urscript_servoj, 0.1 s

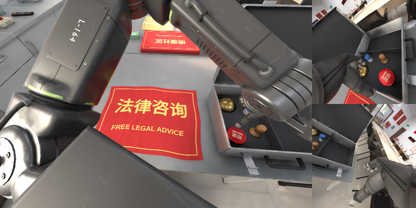R joints 81 110 -49 120 101 -80 15, 349 -451 1030, 0 0 -100, 100 0 0, 81, tips 13 -10 103, 18 89 104, 3 89 105, -11 90 102, -24 88 86. L joints 122 7 -103 117 77 -70 99, 396 -102 931, 0 0 -100, -95 30 0, 70, tips 12 2 104, 20 -80 105, 6 -80 105, -8 -34 55, -18 -32 50. Torso joints 582. Base. Head 30 55. Camera 118 33 1241, 49 29 -82, 50 -87 0
servoj([1.4097, 1.9124, -0.8577, 2.0919, 1.7545, -1.3955, 0.2540]) # right
rq_move(0) # right
set_thumb([0.013, -0.010, 0.103]) # right
set_index([0.018, 0.089, 0.104]) # right
set_middle([0.003, 0.089, 0.105]) # right
set_ring([-0.011, 0.090, 0.102]) # right
set_little([-0.024, 0.088, 0.086]) # right
servoj([2.1318, 0.1157, -1.7933, 2.0411, 1.3385, -1.2281, 1.7212]) # left
rq_move(35) # left
set_thumb([0.012, 0.002, 0.104]) # left
set_index([0.020, -0.080, 0.105]) # left
set_middle([0.006, -0.080, 0.105]) # left
set_ring([-0.008, -0.034, 0.055]) # left
set_little([-0.018, -0.032, 0.050]) # left
set_torso([0.582])
set_base([0.000, 0.000, 0.0000])
set_head([0.5249, 0.9605])

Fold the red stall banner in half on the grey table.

servoj([1.4148, 1.9219, -0.8574, 2.0980, 1.7605, -1.3952, 0.2521]) # right
servoj([2.1366, 0.1150, -1.7899, 2.0495, 1.3388, -1.2321, 1.7296]) # left
set_thumb([0.012, 0.002, 0.105]) # left
set_index([0.020, -0.081, 0.105]) # left
set_middle([0.006, -0.081, 0.105]) # left
set_ring([-0.008, -0.034, 0.054]) # left
set_little([-0.018, -0.033, 0.050]) # left
set_base([-0.022, -0.002, 0.0569])
set_head([0.5228, 0.9602])
